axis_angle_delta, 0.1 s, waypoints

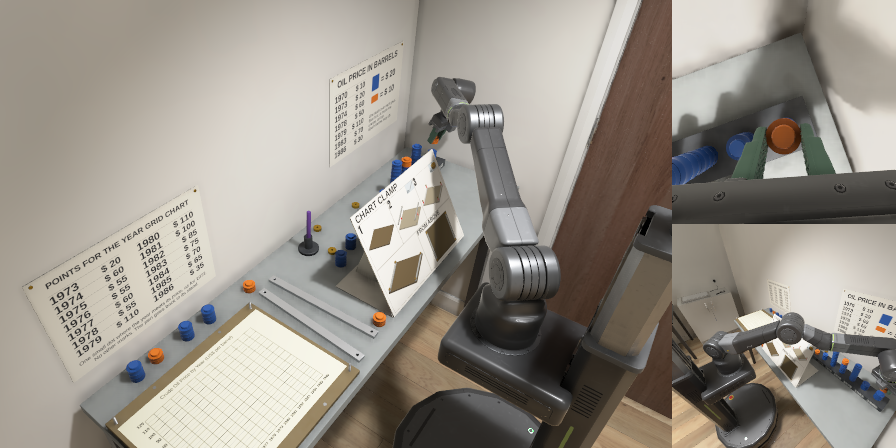R 598 -640 115, 36 -9 -93, -26 -97 0, 32. Base. Camera -81 882 1011, 46 -63 -62, -80 -60 1

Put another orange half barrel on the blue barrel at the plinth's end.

position: 0.0 0.0 -1.5; gripper: 0.0
base: 0.0 0.0 0.0
